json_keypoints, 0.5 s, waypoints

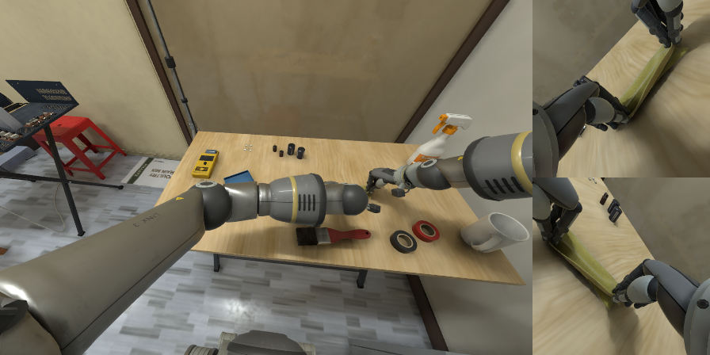R 672 -309 38, 0 0 -100, 90 44 0, 0, tips 12 34 106, 18 43 106, 3 39 106, -11 38 102, -23 40 92. L 626 -171 17, 6 0 -100, -100 -1 -6, 0, tips 12 -37 105, 19 -43 106, 3 -40 106, -11 -38 102, -24 -40 91. Camera 280 8 526, 64 6 -76, 10 -99 0
{"right": {"points": [672.8, -308.1, 157.9, 663.5, -313.1, 38.0, 681.5, -304.3, 37.9], "thumb": [12.4, 33.9, 106.0], "index": [18.1, 43.5, 105.8], "middle": [3.1, 39.4, 106.3], "ring": [-10.8, 37.9, 102.2], "little": [-22.7, 39.7, 92.1]}, "left": {"points": [619.8, -170.3, 136.5, 616.5, -170.8, 16.2, 636.4, -170.7, 17.3], "thumb": [12.0, -37.3, 105.1], "index": [19.4, -42.9, 105.8], "middle": [3.4, -39.6, 106.0], "ring": [-10.6, -37.9, 102.0], "little": [-23.5, -40.1, 91.2]}}

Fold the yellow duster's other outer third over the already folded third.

{"right": {"points": [673.0, -308.1, 157.8, 663.7, -313.0, 37.8, 681.7, -304.3, 37.7], "thumb": [14.0, 53.1, 99.6], "index": [17.1, 34.0, 102.0], "middle": [3.8, 34.5, 103.7], "ring": [-10.8, 37.8, 102.2], "little": [-22.6, 39.7, 92.1]}, "left": {"points": [624.9, -169.8, 149.5, 621.5, -170.2, 29.1, 641.5, -170.1, 30.2], "thumb": [14.6, -53.4, 99.9], "index": [17.0, -32.9, 102.1], "middle": [4.2, -35.7, 103.5], "ring": [-10.5, -38.3, 101.6]}}
